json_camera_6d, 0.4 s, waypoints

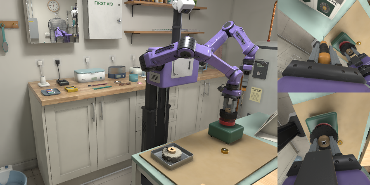R 535 97 1317, -2 96 29, 56 25 -79, 39. L 675 -58 1414, -3 96 29, -43 25 -87, 30. Base. Camera 657, 2 -96 -29
{"right": {"position": [0.535, 0.097, 1.317], "rotation": [0.827, -0.144, 0.544, 0.562, 0.248, -0.789], "gripper": 0.039}, "left": {"position": [0.675, -0.058, 1.414], "rotation": [0.902, 0.147, -0.406, -0.431, 0.250, -0.867], "gripper": 0.030}, "base": [0.000, 0.000, 0.000]}

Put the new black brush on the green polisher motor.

{"right": {"position": [0.535, 0.107, 1.320], "rotation": [0.826, -0.144, 0.544, 0.563, 0.246, -0.789], "gripper": 0.029}, "left": {"position": [0.675, -0.058, 1.414], "rotation": [0.902, 0.147, -0.406, -0.431, 0.250, -0.867], "gripper": 0.021}, "base": [0.000, 0.000, 0.000]}
